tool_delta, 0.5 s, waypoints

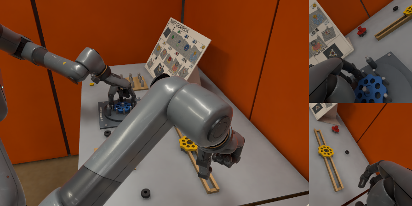R 127 397 387, 0 100 0, 68 0 73, 15, tips 17 24 108, 26 68 109, 6 44 75, -13 40 67. L -128 525 861, 1 100 -2, -94 0 -34, 43, tips 16 -5 123, 27 -84 125, 6 -45 63, -14 -43 56. Base. Camera 559, 0 52 85, 100 0 0

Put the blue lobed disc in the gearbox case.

R500500500500500500501i500499500m500500499r500500500 L500500500500500500504t500503500i500497500m500500500r500500500 B500500500
